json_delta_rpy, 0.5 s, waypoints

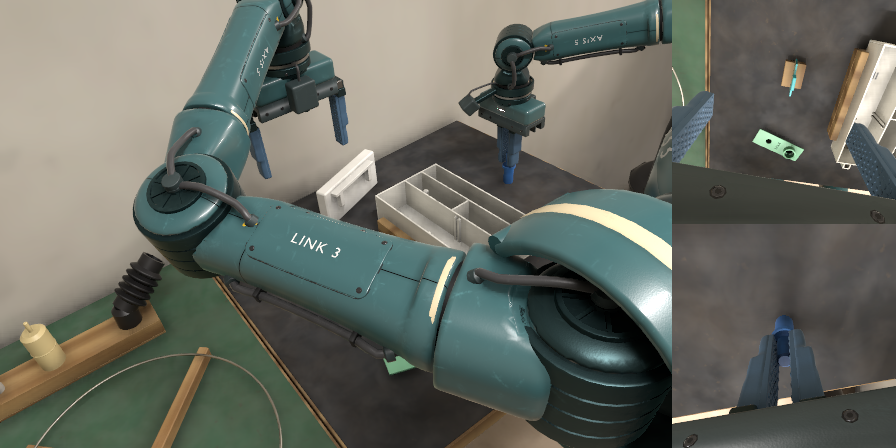R 552 -216 58, 0 0 -100, 100 4 0, 11. L 531 191 259, 0 0 -100, 0 -100 0, 110. Base. Camera -76 436 640, 72 -32 -62, -51 -85 -15

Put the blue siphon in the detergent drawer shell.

{"right": {"position": {"x": 1.4, "y": 14.8, "z": 61.3}, "rotation": {"roll": 0.0, "pitch": -0.1, "yaw": 0.1}, "grip": 0.00}, "base": {"forward": -0.2, "left": 0.0, "turn_left": 0.0}}
